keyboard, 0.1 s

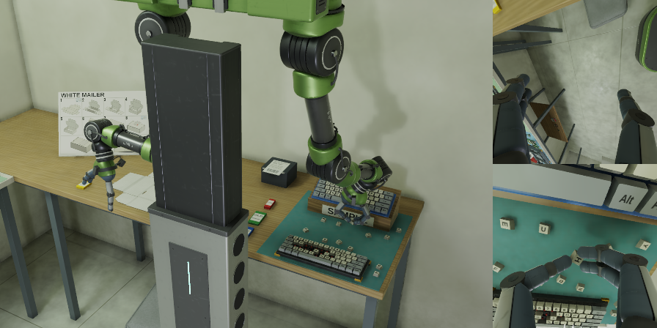R 379 1089 1616, 2 100 0, 97 -2 -23, 8, tips 0 -13 129, 12 12 131, -12 14 131. L -516 957 1604, -33 93 14, 67 33 -67, 126, tips 0 75 145, 12 -74 147, -12 -74 147. Base. Camera 1933, 0 47 89, 100 0 0

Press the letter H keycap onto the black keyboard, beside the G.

R> a5 s5 q6 x8
